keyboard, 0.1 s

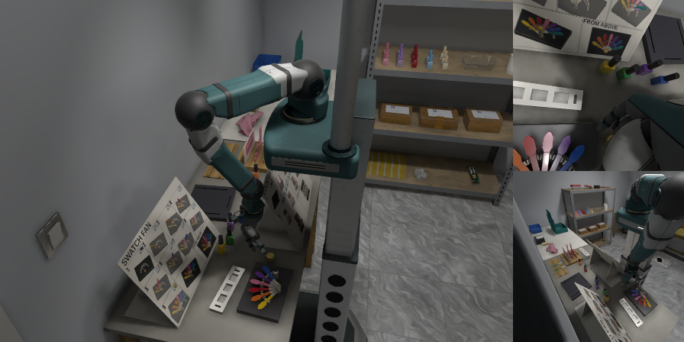R -24 1061 976, 34 80 -50, -40 60 69, 46, tips 15 5 125, 16 88 125, 6 44 74. Base. Camera 1193, -2 60 80, 100 3 0

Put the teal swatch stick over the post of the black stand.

> a9 r1 w12 k1 e1 j1 x17 thumb 0 6 0 index 0 -4 0
